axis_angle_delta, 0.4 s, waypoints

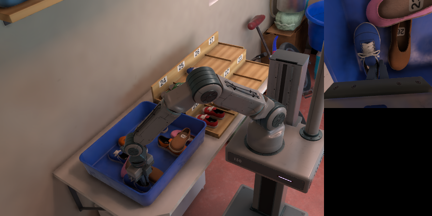R 466 -343 56, -4 0 -100, -100 4 4, 7. Base. Camera 1026 307 1076, -59 -52 -61, -58 80 -12

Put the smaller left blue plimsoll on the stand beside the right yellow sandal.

position: -0.3 0.1 4.8; gripper: 0.0
base: 0.0 0.0 0.0
